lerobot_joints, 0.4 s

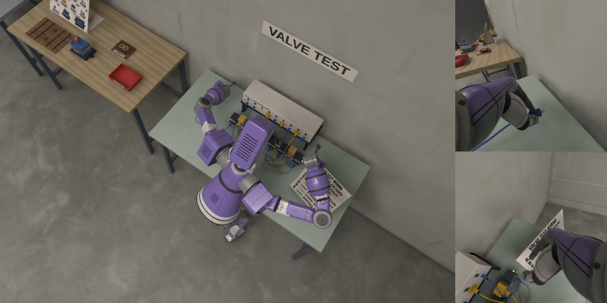R joints 125 65 -76 129 88 -99 143, 420 -200 412, 30 55 -78, 38 -82 -43, 15, tips 15 26 124, 15 68 125, 7 44 74, -10 40 66. L joints 77 70 -91 61 42 -46 129, 479 668 69, 43 5 -90, 12 -99 0, 1, tips 15 -34 124, 16 -57 125, 6 -44 70, -10 -40 62. Torso joints 494. Base. Camera -466 -451 2198, 28 30 -91, 77 -63 2
{"right_j1.pos": 125.3, "right_j2.pos": 65.4, "right_j3.pos": -76.3, "right_j4.pos": 128.6, "right_j5.pos": 88.2, "right_j6.pos": -99.0, "right_j7.pos": 142.5, "right_grip.pos": 15, "right_thumb_x.pos": 15.0, "right_thumb_y.pos": 26.1, "right_thumb_z.pos": 124.3, "right_index_x.pos": 14.9, "right_index_y.pos": 67.8, "right_index_z.pos": 125.3, "right_middle_x.pos": 6.6, "right_middle_y.pos": 43.6, "right_middle_z.pos": 73.8, "right_ring_x.pos": -9.8, "right_ring_y.pos": 40.2, "right_ring_z.pos": 66.1, "left_j1.pos": 77.4, "left_j2.pos": 70.2, "left_j3.pos": -90.7, "left_j4.pos": 60.7, "left_j5.pos": 42.4, "left_j6.pos": -46.1, "left_j7.pos": 128.6, "left_grip.pos": 1, "left_thumb_x.pos": 14.9, "left_thumb_y.pos": -34.3, "left_thumb_z.pos": 124.0, "left_index_x.pos": 15.9, "left_index_y.pos": -57.1, "left_index_z.pos": 125.3, "left_middle_x.pos": 6.2, "left_middle_y.pos": -44.1, "left_middle_z.pos": 70.0, "left_ring_x.pos": -9.8, "left_ring_y.pos": -40.3, "left_ring_z.pos": 62.2, "t1.pos": 494.4, "forward.pos": 0.0, "left.pos": 0.0, "turn_left.pos": 0.0}

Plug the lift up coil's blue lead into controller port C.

{"right_j1.pos": 125.3, "right_j2.pos": 65.4, "right_j3.pos": -76.3, "right_j4.pos": 128.6, "right_j5.pos": 88.2, "right_j6.pos": -99.0, "right_j7.pos": 142.6, "right_grip.pos": 16, "right_thumb_x.pos": 15.0, "right_thumb_y.pos": 25.7, "right_thumb_z.pos": 124.6, "right_index_x.pos": 14.8, "right_index_y.pos": 67.8, "right_index_z.pos": 125.4, "right_middle_x.pos": 6.5, "right_middle_y.pos": 43.7, "right_middle_z.pos": 74.0, "right_ring_x.pos": -9.8, "right_ring_y.pos": 40.3, "right_ring_z.pos": 65.9, "left_j1.pos": 77.8, "left_j2.pos": 70.8, "left_j3.pos": -90.4, "left_j4.pos": 61.6, "left_j5.pos": 42.5, "left_j6.pos": -46.7, "left_j7.pos": 128.1, "left_grip.pos": 0, "left_thumb_x.pos": 18.2, "left_thumb_y.pos": -56.6, "left_thumb_z.pos": 115.3, "left_index_x.pos": 19.9, "left_index_y.pos": -36.5, "left_index_z.pos": 116.3, "left_middle_x.pos": 6.3, "left_middle_y.pos": -44.3, "left_middle_z.pos": 64.8, "left_ring_x.pos": -9.8, "left_ring_y.pos": -41.3, "left_ring_z.pos": 57.2, "t1.pos": 494.4, "forward.pos": -0.2, "left.pos": -0.1, "turn_left.pos": 0.0}
